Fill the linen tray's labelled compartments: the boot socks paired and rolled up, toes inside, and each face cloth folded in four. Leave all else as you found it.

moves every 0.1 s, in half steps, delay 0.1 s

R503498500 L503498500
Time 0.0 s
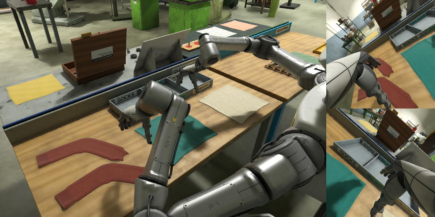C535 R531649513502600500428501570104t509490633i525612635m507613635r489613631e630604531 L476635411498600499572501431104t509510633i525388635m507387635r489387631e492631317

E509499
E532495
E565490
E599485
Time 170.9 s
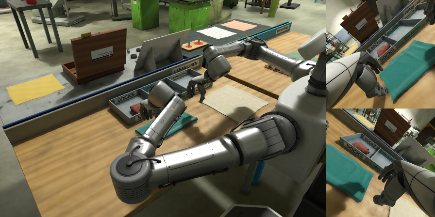C535 R541655497502600500437501578050t513518634i525584635m507584635r489584632e618609540 L487657456499600500549501413050t513482634i524416635m507416635r488416631e479620347

hold
L503498500t500501500i500499500m500499500r500498500
R506500503 L505498506500506500500t500503500i500497500m500497500r500497500
R510498505 L507498513500514500500
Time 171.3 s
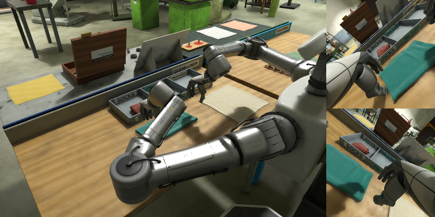C535 R541655497502600500437501578050t513518634i525584635m507584635r489584632e618608540 L487657456498600500549501413050t513482634i524416635m507416635r488416631e479620347

R513498505 L508500517500520500500
R513498505 L511500520500522500500
R513500505 L511498520501524501500
R514498506 L512498522503528500500
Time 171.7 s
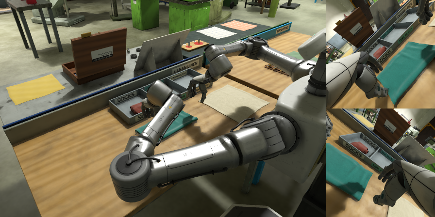C535 R543655498502600500437501578050t513518634i525584635m507584635r489584632e620608540 L488658459498600500538501407055t513485634i524413635m507413635r488413631e479620349

R515498507 L512500522501530499500
R517498509 L514500523500530500500
R517500509 L515500524500532500500
R520498509 L513500526501534501500
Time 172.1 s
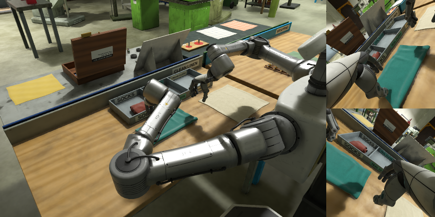C535 R545655499502600500437501578050t513518634i525584635m507584635r489584632e623608542 L490658464498600501518501402056t513485634i524413635m507413635r488413631e478621352

R520498509 L513502526503536500500
R520498509 L515504524501538499500
R521500510 L516504523500538500500
R521500510501500501500 L515504522500538500500
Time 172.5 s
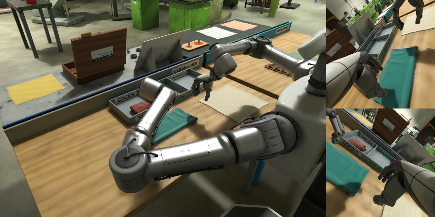C535 R548655501502600500437501578050t513518634i525584635m507584635r489584632e627608543 L492659469499600502492502400056t513485634i524413635m507413635r488413631e477622357

R521500510 L516504520503538500500
R520498509 L518506519501538499500
R520498509 L518506519500538500500
R520498509 L516506517500536500500
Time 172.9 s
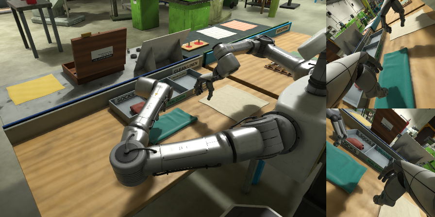C535 R552656503501600501437500578050t513518634i525584635m507584635r489584632e631608545 L495660474500600503465503406056t513485634i524413635m507413635r488413631e476624363

R518498510 L517510515500532500500
R517498509 L515516513500528500500
R517498509 L517524512500524500500
R518498508 L515530510500522500500
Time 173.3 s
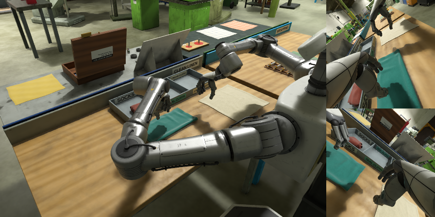C535 R555656506501600501437500578050t513518634i525584635m507584635r489584632e635608546 L498663477500600503444503417056t513485634i524413635m507413635r488413631e475626370

R517498506 L514530509500522500500
R515498507 L514530509500522500500
R513500507 L513528507500518500500
R513500505 L511528506500516500500
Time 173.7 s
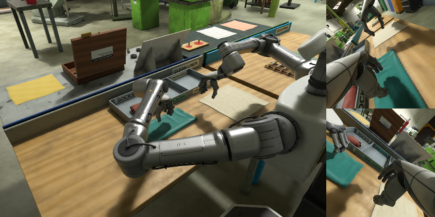C535 R558656507501600501437500578050t513518634i525584635m507584635r489584632e639607547 L501669479501600503431503428056t513485634i524413635m507413635r488413631e476631375

R511500503 L508524503501516501500
R510498502 L508522503501514501500
L507512502
R503498500
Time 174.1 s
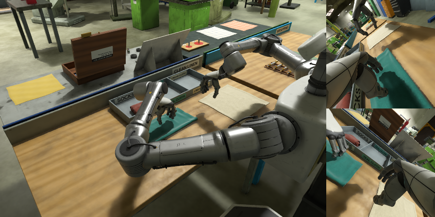C535 R560656508501600501437500578050t513518634i525584635m507584635r489584632e641607547 L502675481501600503423503436056t513485634i524413635m507413635r488413631e477634379

hold
L501498499
R501498499501500501500
Re501512501
hold
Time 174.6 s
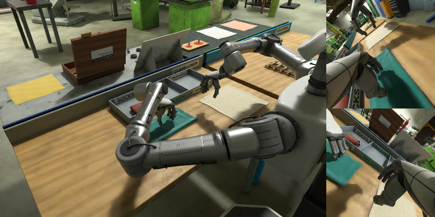C535 R560656508501600501437500578050t513518634i525584635m507584635r489584632e641607547 L503676481501600503423503436056t513485634i524413635m507413635r488413631e477634379

hold
L504502499
L503506497
L501508499
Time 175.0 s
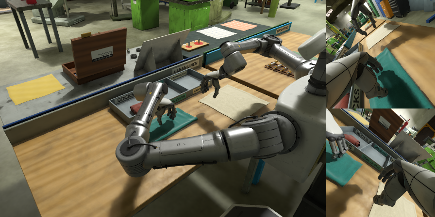C535 R560656508501600501437499578050t513518634i525584635m507584635r489584632e641608547 L503676481501600503423503436056t513485634i524413635m507413635r488413631e477635379

L503510500
L503512500
L503512500
L500510500e500502506
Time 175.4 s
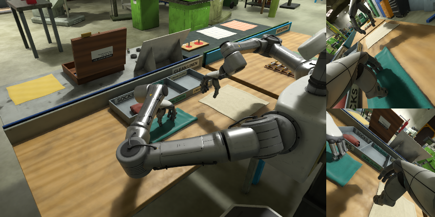C535 R560656508501600501437499578050t513518634i525584635m507584635r489584632e641608547 L503678481501600503423503436056t513485634i524413635m507413635r488413631e477636379

L501510499e500500506
L501508499
L504508499
hold
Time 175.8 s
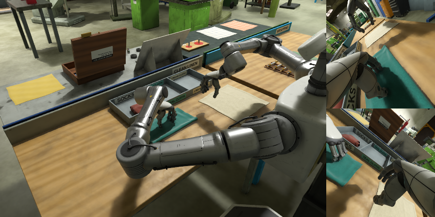C535 R560656508501600501437499578050t513518634i525584635m507584635r489584632e641608547 L503680481501600503423503436056t513485634i524413635m507413635r488413631e477636379

hold
Lt500497500i501502500m500502500r500502500
Lt501494500i500505500m500505500r500505500
hold
L501504499i500505500m500505500r500505500
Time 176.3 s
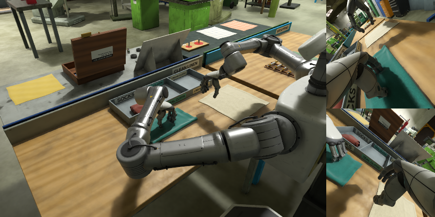C535 R560656508501600501437499578050t513518634i525584635m507584635r489584632e641609547 L503681481501600503423503436052t513484634i525416635m507416635r488416632e477636379

Lt501495500i500504500m500505500r500505500
Li500504500m500505500r500505500
Lt501496500i500504500m500505500r500505500
Lt501495500i500504500m500505500r500505500
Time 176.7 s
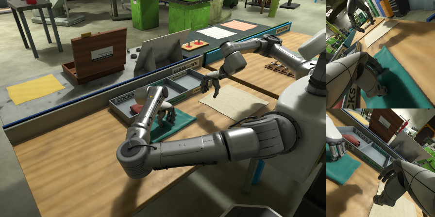C535 R560656508501600501437499578050t513518634i525584635m507584635r489584632e641609547 L503681481501600503423503436044t513481634i525420635m507421635r488422632e477636379

Li500504500m500505500r500505500
Lt501495500i500504500m500505500r500505500
Lt501495500i500504500m500505500r500506500
Lt501495500i500504500m500505500r500506500
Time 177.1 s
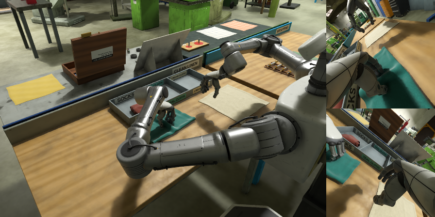C535 R560656508501600501437499578050t513518634i525584635m507584635r489584632e641609547 L503681481501600503423503436036t514478634i525425635m507427635r488429632e477636379

Lt501494500i500504500m500505500r500506500
Lt501494500i500504500m500505500r500506500
Lt501494500i500504500m500505500r500506500
Lt501494500i500504500m500505500r500506500
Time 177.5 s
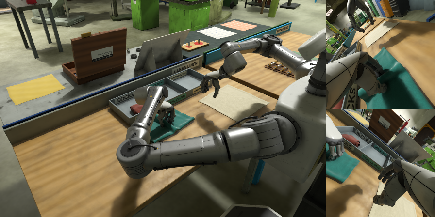C535 R560656508501600501437499578050t513518634i525584635m507584635r489584632e641609547 L503681481501600503423503436027t514474635i524430635m507432635r488436632e477636379

Lt501493500i500504500m500505500r500506500
Lt501493500i500504500m500505500r500506499
Lt501493500i500504500m500505500r500506499
Lt501492499i500504500m500505500r500506500
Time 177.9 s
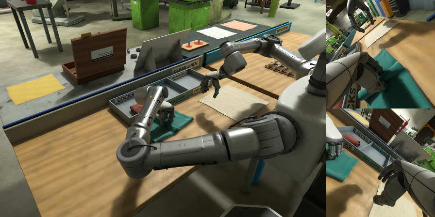C535 R560656508501600501437499578050t513518634i525584635m507584635r489584632e641609547 L503681481501600503423503436016t515469635i524434635m507438635r488444631e477636379

Lt501492499i500504500m500506500
Lt501496499i500505500m500506499
Li500505500m500507499
Li500505500m499501499
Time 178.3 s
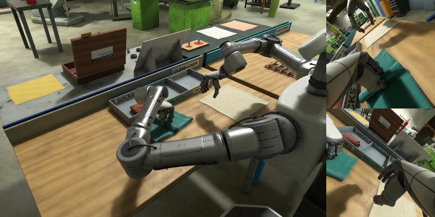C535 R560656508501600501437499578050t513518634i525584635m507584635r489584632e641609547 L503680481501600503423503436010t516467635i525439636m507442636r488448632e477636379

Li500506500
Li500506499
Li500507498
Lt501490498i499505498m500503499
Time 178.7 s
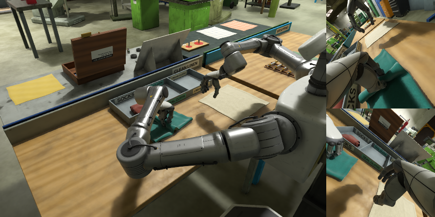C535 R560656508501600501437499578050t513518634i525584635m507584635r489584632e641609547 L503680481501600503423503436008t516467635i525444636m506442635r488448632e477636379

Lt502482495i498508497m500505498
Lt503474491i497512494m500507496
L501504499t503471489i496515493m499508496
L501502499t503472489
Lt503472490
L503500497t503473490
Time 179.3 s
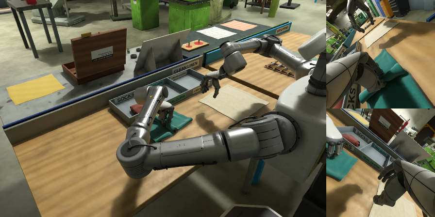C535 R560656508501600501437499578050t513518634i525584635m507584635r489584632e641609547 L503680481501600503423503436004t516464634i522444636m506443635r488448632e477636379

L503498497t503473490
Lt503473489i500516493m500508496
Lt503473489
Lt503473489
Lt503473490
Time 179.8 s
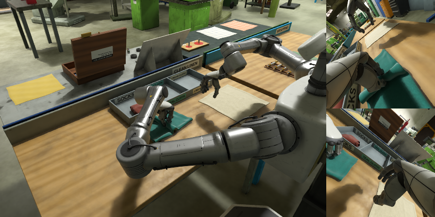C535 R560656508501600501437499578050t513518634i525584635m507584635r489584632e641608547 L503680481501600503423503436004t516464634i526444636m506443635r488448632e477636379

Lt503473490
Lt503473490i495515494
Lt503473490
L501496499t503472489m500509496
L501490499t503472489i496516493
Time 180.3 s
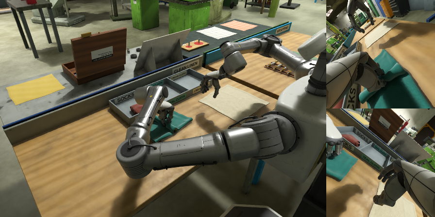C535 R560656508501600501437499578050t513518634i525584635m507584635r489584632e641608547 L503680481501600503423503436004t516464634i525445636m506443635r488448632e477636379

L503484500t503472489
L503480500t503472489
L503476500t503472489
L501472499t503472489
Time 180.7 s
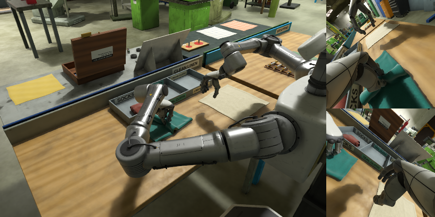C535 R560656508501600501437499578050t513518634i525584635m507584635r489584632e641608547 L503677481501600503423503436004t516464634i524444636m506443635r488448632e477635379

L501470499t503472489
L501470499t503472489
L503470500t503472489
L503472500t503472489
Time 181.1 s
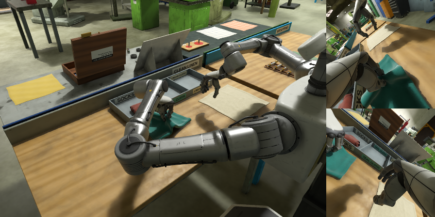C535 R560656508501600501437499578050t513518634i525584635m507584635r489584632e641608547 L503672481501600503423503436004t516464634i524444636m506443635r488448632e476632379

L503474500t503472489
L503476500t503472489
L503478500t503472489
L503480500t503472489
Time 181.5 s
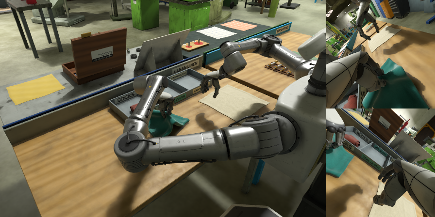C535 R560656508501600501437499578050t513518634i525584635m507584635r489584632e641608547 L503667481501600503423503436004t516464634i524444636m506443635r488448632e476630379

L503486500t503472489
Lt503472489
Lt503472489
Lt503472489
L503498497t503472489
L503494497t503472489
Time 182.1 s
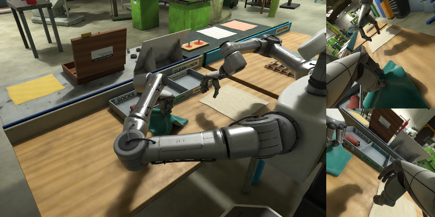C535 R560656508501600501437499578050t513518634i525584635m507584635r489584632e641608547 L503665481501600503423503436004t516464634i524444636m506443635r488448632e476628380

L503488497t503472489
L503480500t503472489
L501474499t503472489
L501470499t503472489
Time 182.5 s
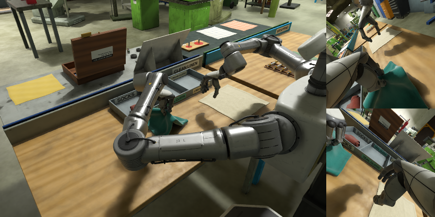C535 R560656508501600501437499578050t513518634i525584635m507584635r489584632e641608547 L503663481501600503423503436004t516464634i524444636m506443635r488448632e475628380

L501468499t503472489
L501466499t503472489
L501464499t503472489
L501464499t503472489
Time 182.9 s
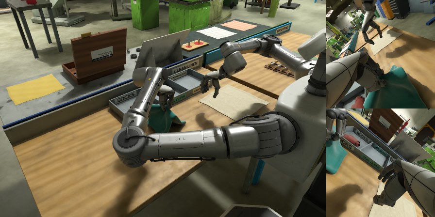C535 R560656508501600501437499578050t513518634i525584635m507584635r489584632e641608547 L503657481501600503423503437004t516464634i524444636m506443635r488448632e475625380

L501466499t503472489
L503466500t503472489
L503466500t503472489
L503468500t503472489
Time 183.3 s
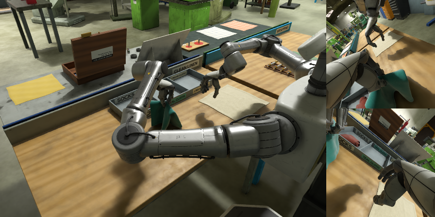C535 R560656508501600501437499578050t513518634i525584635m507584635r489584632e641608547 L503650481501600503423503436004t516464634i524444636m506443635r488448632e475621381

L501470499t503472489
L501474499t503472489
L501478499t503472489
L503484500t503472489e500488508
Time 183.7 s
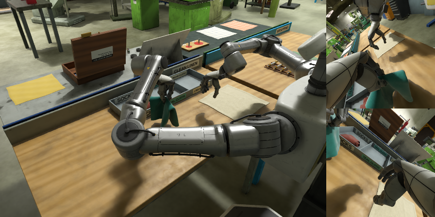C535 R560656508501600501437499578050t513518634i525584635m507584635r489584632e641608547 L503644481501600503423503436004t516464634i524444636m506443635r488448632e475619382

Lt503472489
Lt503472489
Lt503472489
Lt503472489
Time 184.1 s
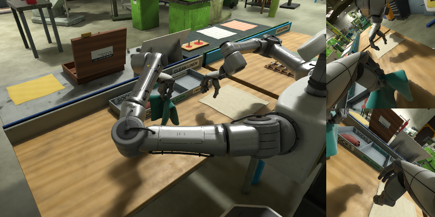C535 R560656508501600501437499578050t513518634i525584635m507584635r489584632e641609547 L503642481501600503423503437004t516464634i524444636m506443635r488448632e475617382

Lt503472489
Lt503472489
Lt503472489
Lt503472489
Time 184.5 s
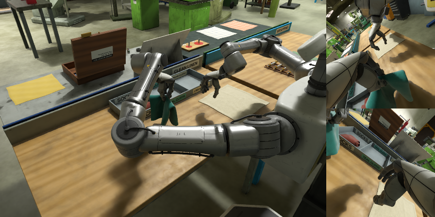C535 R560656508501600501437499578050t513518634i525584635m507584635r489584632e641609547 L503642481501600503423503436004t516464634i524444636m506443635r488448632e475617382

Lt503472489
Lt503472489
Lt503472489
Lt503472489
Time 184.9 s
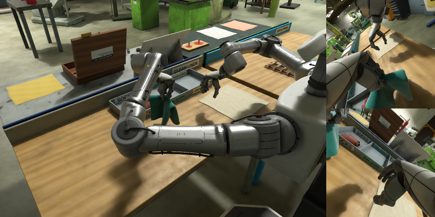C535 R560656508501600501437499578050t513518634i525584635m507584635r489584632e641609547 L503642481501600503423503436004t516464634i524444636m506443635r488448632e475617382

Lt503472489
Lt503472489
Lt503472489
Lt503472489
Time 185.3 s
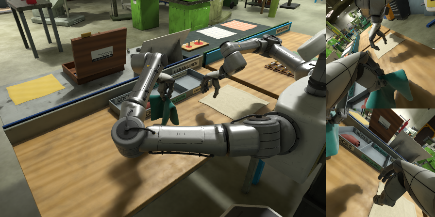C535 R560656508501600501437499578050t513518634i525584635m507584635r489584632e641609547 L503642481501600503423503436004t516464634i524444636m506443635r488448632e475617382

Lt503472489
Lt503472489
Lt503472489
Lt503472489
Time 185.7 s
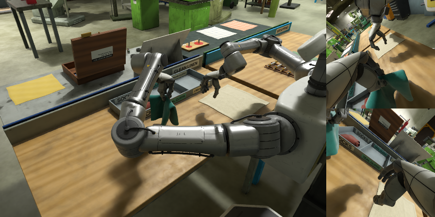C535 R560656508501600501437499578050t513518634i525584635m507584635r489584632e641609547 L503642481501600503423503436004t516464634i524444636m506443635r488448632e475617382

Lt503472489
Lt503472489
Lt503472489
Lt503472489
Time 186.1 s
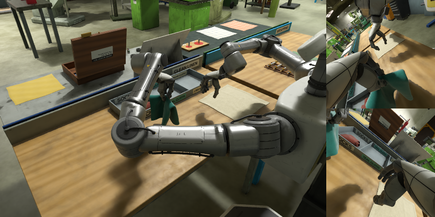C535 R560656508501600501437499578050t513518634i525584635m507584635r489584632e641609547 L503642481501600503423503436004t516464634i524444636m506443635r488448632e475617382

Lt503472489
Lt503472489
Lt503472489
Lt503472489
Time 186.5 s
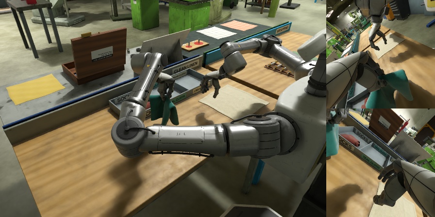C535 R560656508501600501437499578050t513518634i525584635m507584635r489584632e641609547 L503642481501600503423503436004t516464634i524444636m506443635r488448632e475617382

Lt503472489
L503496500t503472489
L503492506500494500500t503472489
L501488510500490500500t503472489
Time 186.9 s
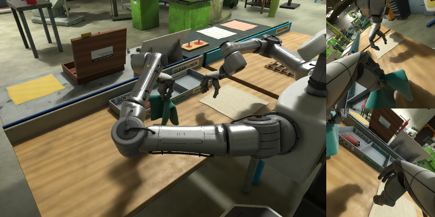C535 R560656508501600501437499578050t513518634i525584635m507584635r489584632e641609547 L503642481501600503423503436004t516464634i524444636m506443635r488448632e475617382

L501486513500486500500t503472489
L501486516501484499500t503472489
L501486518503484500500t503472489
L501486518503484500500t503472489
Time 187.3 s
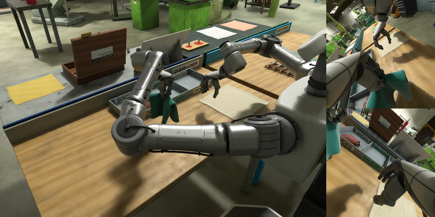C535 R560656508501600501437499578050t513518634i525584635m507584635r489584632e641609547 L503640484501600503429503430004t516463634i524444636m506443635r488448632e475616383

L501486521503482500500t503472489
L502486523500480500500t503472489
L501486524500480500500t503472489
L501484527503478500500t503472489
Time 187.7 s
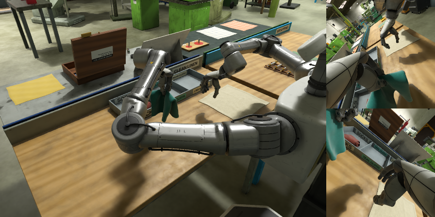C535 R560656508501600501437499578050t513518634i525584635m507584635r489584632e641609547 L502638488501600504438504422004t516463634i524444636m506443635r488448632e475615385

L501486530503476500500t503472489
L499486531503476500500t503472489
L499486534503476500500t503472489
L498486535503476500500t503472489
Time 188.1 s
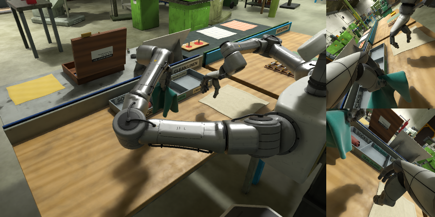C535 R560656508501600501437499578050t513518634i525584635m507584635r489584632e641609547 L502635494501600505451505413003t516463634i524444636m506443635r488448632e475613388

L496488537503474500500t503472489
L496490540503474500500t503472489
L499492542503474500500t503472489
L500494544503472500500t503472489
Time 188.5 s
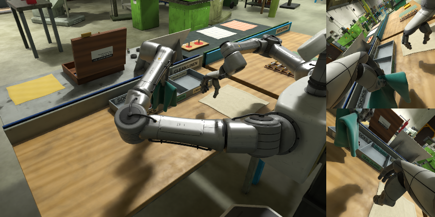C535 R560656508501600501437499578050t513518634i525584635m507584635r489584632e641609547 L500633502501600507468506406003t516463634i524444636m506443635r488448632e476612394

L497496544504472502500t503472489
L496498545506472503500t503472489
L499500545507472502500t503472489
L499498548507470502500t503472489
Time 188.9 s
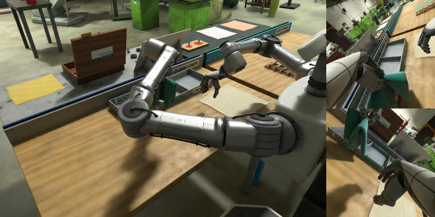C535 R560656508501600501437499578050t513518634i525584635m507584635r489584632e641609547 L499633512499600509486508401003t516463634i524444636m506443635r488448632e477613401

L497498549506470503500t503472489
L497498552506472503500t503472489e516500551
L496500554504472502500t503472489e518500554
L496498554506472503500t503472489e521502554
